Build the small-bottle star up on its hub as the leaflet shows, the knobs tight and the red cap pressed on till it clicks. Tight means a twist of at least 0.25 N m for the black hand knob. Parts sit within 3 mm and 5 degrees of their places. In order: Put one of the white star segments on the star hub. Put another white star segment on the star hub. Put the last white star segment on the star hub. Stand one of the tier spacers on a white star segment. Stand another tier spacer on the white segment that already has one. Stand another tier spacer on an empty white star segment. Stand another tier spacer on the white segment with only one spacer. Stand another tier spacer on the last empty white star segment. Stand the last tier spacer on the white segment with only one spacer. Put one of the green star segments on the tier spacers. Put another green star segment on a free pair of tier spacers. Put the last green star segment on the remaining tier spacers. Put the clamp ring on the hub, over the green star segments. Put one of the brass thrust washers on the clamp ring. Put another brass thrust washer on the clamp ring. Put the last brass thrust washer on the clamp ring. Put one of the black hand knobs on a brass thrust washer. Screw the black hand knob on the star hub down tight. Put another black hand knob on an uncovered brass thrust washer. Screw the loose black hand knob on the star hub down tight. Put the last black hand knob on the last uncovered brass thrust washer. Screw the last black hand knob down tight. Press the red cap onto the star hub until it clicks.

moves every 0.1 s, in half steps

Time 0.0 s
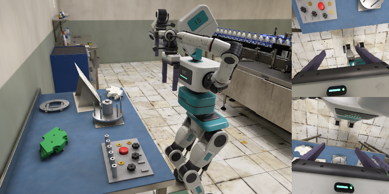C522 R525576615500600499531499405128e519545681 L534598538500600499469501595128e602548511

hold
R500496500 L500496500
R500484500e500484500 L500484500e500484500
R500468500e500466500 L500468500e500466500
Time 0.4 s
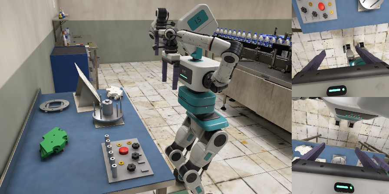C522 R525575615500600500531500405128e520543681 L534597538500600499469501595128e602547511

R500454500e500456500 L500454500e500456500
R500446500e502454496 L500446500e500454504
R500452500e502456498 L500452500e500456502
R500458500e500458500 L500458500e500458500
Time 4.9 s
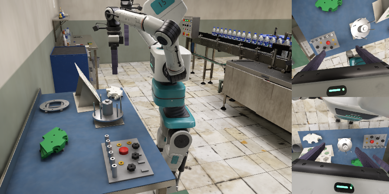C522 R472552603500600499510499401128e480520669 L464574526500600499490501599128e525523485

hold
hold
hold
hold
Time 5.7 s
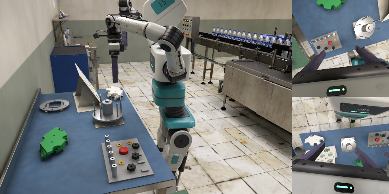C522 R468562614500600500501500400124e483521680 L465584517500600499490501599128e527528479

R465588589500522500500e500550595 L512588421
R462590591500522500500e501558591 L510590419
R462590591500520500500e507560585 L512586423500500500500
R462590591502518500500e512564578 L511580429
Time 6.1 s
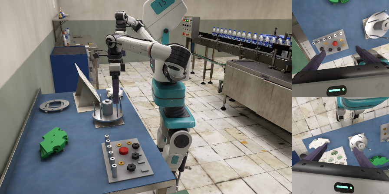C522 R460582634500600499486499401110e484533700 L468603500500600501490499599128e533545467

R462590591502518500500e517566572 L508562443
R462592591502518500500e521568567 L506544460
R462592591502518500500e526570563 L504526476
R462592591502518500500e528568555 L501514486
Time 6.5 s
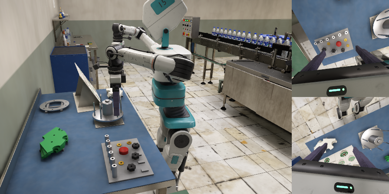C522 R452603654500600499472499404110e489548715 L469612492500600500490500599128e537555463

R462592591500518500500e533566550
R463594589500516500500e536564544 L500502498
R463594589502518500500
R463594589502518502500
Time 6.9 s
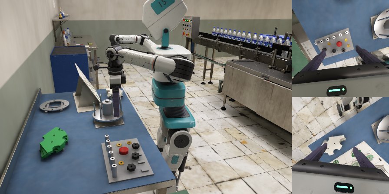C522 R444623673501600499459500409110e496562725 L469612492500600500490500599128e537555462

R463594589502520502500 L500498500
R463594587502522502500
R463592581502520502500
R466590575502518502500
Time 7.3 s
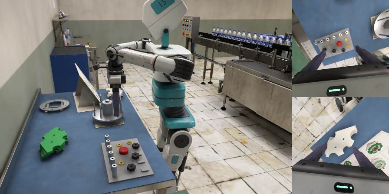C522 R437644691501600500446500416110e502571728 L469612492500600500490500599128e537555462

R474574558502514502500
R480556540
R488536519
R495522506
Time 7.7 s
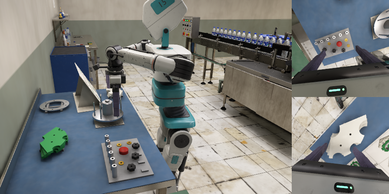C522 R434655699500600500443500418110e502574729 L469612492500600500490500599128e537555462

R498510500
R498502500500502500500
hold
R500498498500500500500
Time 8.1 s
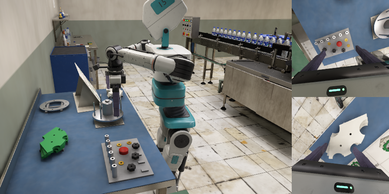C522 R434656699500600500442500419110e501574728 L469612492500600500490500599128e537555462

hold
hold
hold
R498518502
R496534504
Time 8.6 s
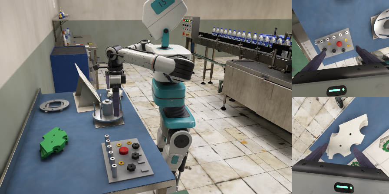C522 R434657699500600500442500418110e501575728 L469612492500600500490500599128e537555462

R496534502
R498520500500500500460
R500508500500500500460
R500502500500500500460
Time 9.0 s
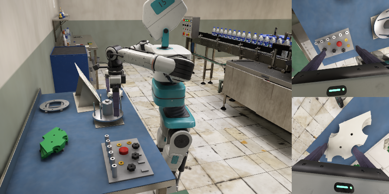C522 R433662699500600500442500418102e499575728 L469612492500600500490500599128e537555462

R500500500500500500460
R500500500500500500490
R500500500500500500490
R500500500500500500490
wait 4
R500480496
R503458488
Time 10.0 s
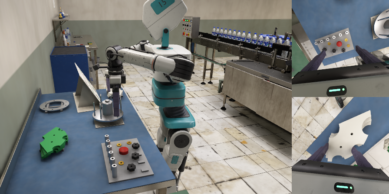C522 R433661699500600500442500418097e500575728 L469612492500600500490500599128e537555462

R508434463500496500500e504484500
R513422433500494500500e489474493
R516424405500490500500e473470485
R516434387498488498500e456468475
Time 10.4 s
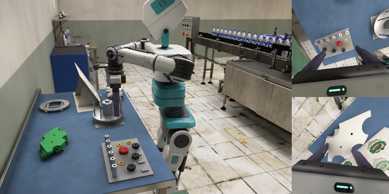C522 R436646685499600501446500416097e498570727 L469612492500600500490500599128e537555463

R515444377498488498500e443462464
R511452372498488500500e435454451
R507458370498490500500
R504464368498490500500
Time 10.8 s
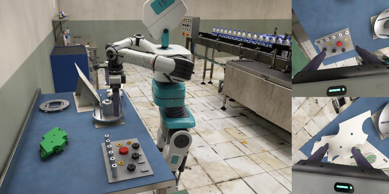C522 R438636662500600501453500412097e484561717 L469612492500600500490500599128e537555463

R500470365498490500500
R494472365498490500500e428464404
R488474364498490500500e435466395
R484476364498490500500e441474389
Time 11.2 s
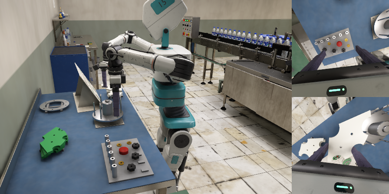C522 R437629633500600501459501409097e468553696 L469612492500600499490501599128e537555463

R480480365496488500500e450484384
R474484367496488500500e458492381
R468488366498488502500e467502374
R464490368498488502500e475508369
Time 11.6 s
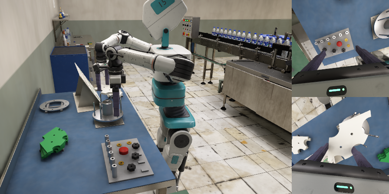C522 R431625600501600501468501405097e458551669 L469612492500600499490501599128e537555463

R461496371498488502500e485518370
R458500381498488502500e497524375
R464508406498492502500e505526396
R473514435498496502500
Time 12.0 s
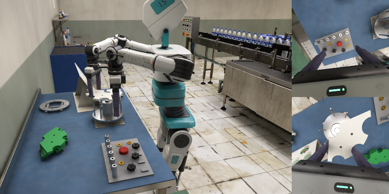C522 R423625575501600501476501403097e457556642 L469612492500600500490500599128e537555462

R483518466
R491516491
R496510502
R498504502498500500500
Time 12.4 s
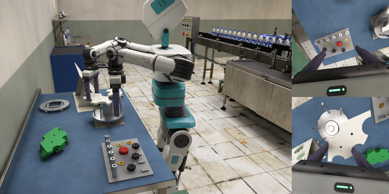C522 R421629571500600501476501403097e457559637 L469612492500600500490500599128e537555462

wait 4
R500498500
hold
hold
R500506502
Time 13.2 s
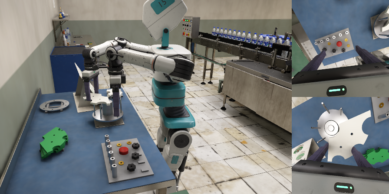C522 R421629571500600500476500403097e457559637 L469612492500600500490500599128e537555462

R498512504
hold
R500502502
R502508500
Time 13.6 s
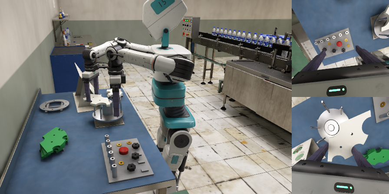C522 R421631572500600500476500403097e456559638 L469612492500600500490500599128e537555462

R500516500
R500520500
R500520500
R500518500
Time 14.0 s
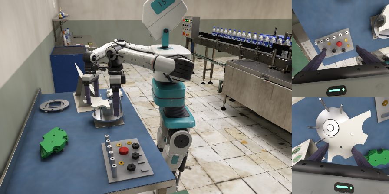C522 R421635572500600500476500403097e456561638 L469612492500600500490500599128e537555462

R500520500
R500536500
R502554500
R502570500
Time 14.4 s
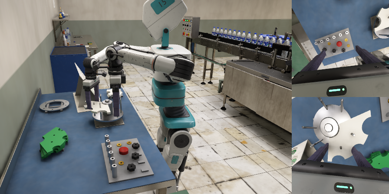C522 R421645572500600500476500403097e455566638 L469612492500600500490500599128e537555462

R500576500
R500564500
R500546500
R500528500
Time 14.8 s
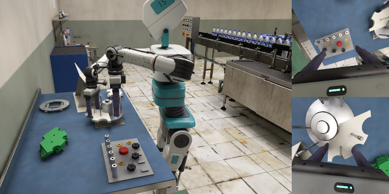C522 R421657572500600500476500403097e454573637 L469612492500600500490500599128e537555462

R500516500
R500506498
hold
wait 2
R500500500500500500514
